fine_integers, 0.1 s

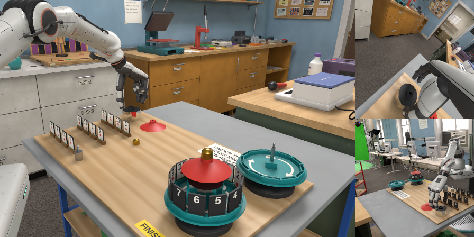R 526 726 93, 0 -1 -100, 82 58 -1, 94, tips 21 9 177, 34 124 178, 9 124 178, -14 57 94, -30 56 84. Base. Camera 335 -515 465, 29 89 -34, 95 -31 2
52594,72612,9350,14435,27816,-152,9382,2078,891,17683,3402,12401,17812,902,12405,17797,-1381,5709,9370,-3006,5583,8429,0,0,0

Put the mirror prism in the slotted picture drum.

52765,72529,9012,14482,27834,-46,9354,2080,899,17685,3399,12372,17859,899,12419,17800,-1463,5724,9393,-2984,5620,8343,-16,6,1
